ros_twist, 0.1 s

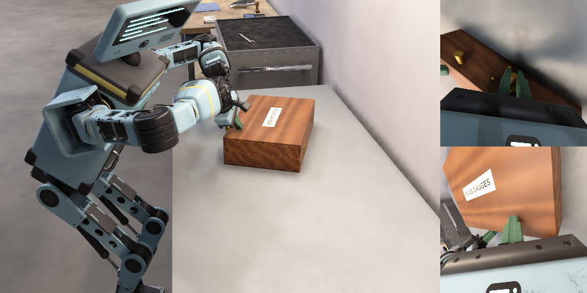R 491 -16 113, 28 52 -81, -6 -83 -55, 0. L 451 140 48, 39 -45 -80, 8 88 -46, 12. Base. Camera 724 -1434 794, -18 87 -47, 98 19 -4

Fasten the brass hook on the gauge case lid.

right_twist: {linear: {x: 0.000, y: 0.000, z: 0.000}, angular: {x: 0.00, y: 0.00, z: 0.00}}
right_gripper: {position: 0.000}
left_twist: {linear: {x: 0.001, y: 0.011, z: -0.005}, angular: {x: 0.00, y: 0.00, z: 0.00}}
left_gripper: {position: 0.000}
cmd_vel: {linear: {x: 0.000, y: 0.000}, angular: {z: 0.00}}
